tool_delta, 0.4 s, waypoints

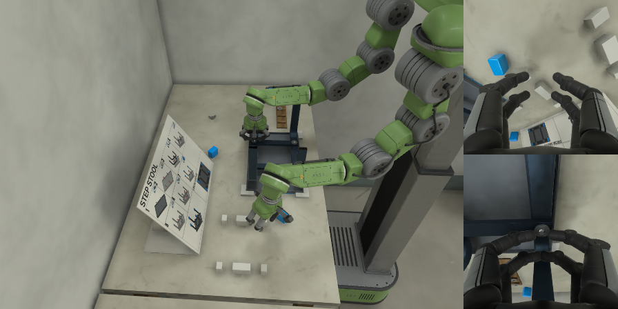R 64 969 1065, 2 97 24, -100 0 8, 17, tips 18 -14 131, 18 19 131, -18 5 130, -18 -6 130. L 66 932 617, -12 99 12, -73 0 -68, 37, tips 18 26 146, 18 -27 146, -18 -26 146, -18 27 146. Base. Camera 1874, -3 71 70, 100 4 0

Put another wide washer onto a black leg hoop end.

R501500505500500500485t500507496i500490495m500493496r500507496 L500500500500500500499t500499500i500500500m500500500r500500500 B500500500
